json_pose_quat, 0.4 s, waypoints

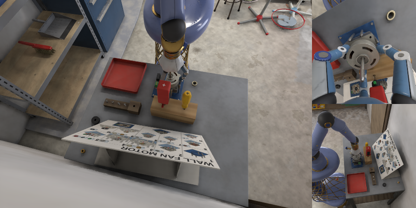R 395 81 100, 0 1 -100, 79 61 0, 72, tips 0 -46 146, 36 20 146, -39 21 146. Base. Camera 800 142 688, -41 -14 -90, -24 97 -5
{"arm": {"position": [0.395, 0.081, 0.100], "rotation": [0.001, -0.439, -0.898, -0.003], "gripper": 0.072, "thumb": [0.000, -0.046, 0.146], "index": [0.036, 0.020, 0.146], "middle": [-0.039, 0.021, 0.146]}, "base": [0.000, 0.000, 0.000]}

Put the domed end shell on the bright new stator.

{"arm": {"position": [0.395, 0.082, 0.100], "rotation": [0.001, -0.443, -0.896, -0.003], "gripper": 0.074, "thumb": [0.000, -0.048, 0.147], "index": [0.037, 0.021, 0.146], "middle": [-0.040, 0.022, 0.146]}}
